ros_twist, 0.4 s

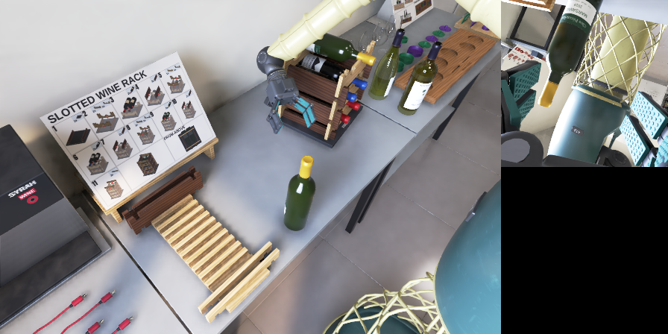R 663 -116 1041, -82 43 -37, -42 -90 -11, 100. Base. Camera 276 491 1708, 43 -46 -77, -73 -68 0

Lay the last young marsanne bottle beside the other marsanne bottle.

twist: {linear: {x: -0.073, y: 0.122, z: -0.103}, angular: {x: 0.14, y: 0.65, z: -0.16}}
gripper: {position: 0.100}
cmd_vel: {linear: {x: 0.000, y: 0.000}, angular: {z: 0.000}}
